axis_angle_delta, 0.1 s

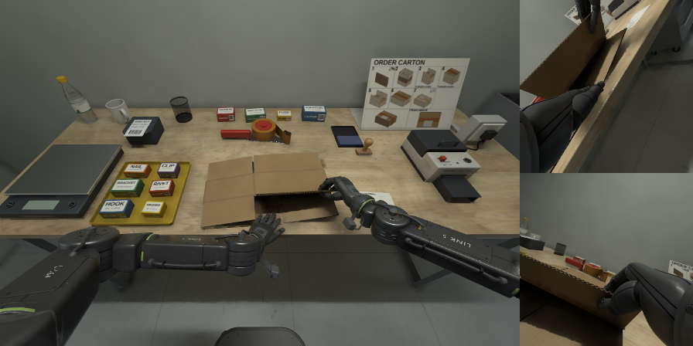R 501 -190 973, 42 50 -76, 86 6 51, 0, tips 12 33 105, 16 43 104, 4 43 106, -11 44 102, -24 43 93. L 380 -19 866, 6 -3 -100, -90 44 -7, 25, tips 46 -87 62, 22 -120 82, 2 -129 85, -15 -122 82, -34 -104 71. Base. Head 0 49. Camera 130 -1 1477, 66 0 -75, 0 -100 0

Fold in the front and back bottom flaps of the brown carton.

right position: 0.1 0.5 2.5; rotation: -0.08 0.99 -0.13 3.2; thumb: 0.4 3.2 -1.8; index: 0.0 -1.4 -0.7; middle: 0.0 -0.9 -0.5; ring: 0.1 -0.4 -0.2; little: 0.2 -0.3 -0.1
left position: -0.1 0.0 -0.4; rotation: 0.36 0.92 -0.16 1.7; gripper: 1.0; thumb: 0.0 0.0 0.0; index: 0.0 0.1 0.0; middle: 0.4 1.0 1.1; ring: 0.0 0.1 0.0; little: 0.0 -0.1 -0.1
base: 0.0 0.0 0.0
head: -0.1 0.0
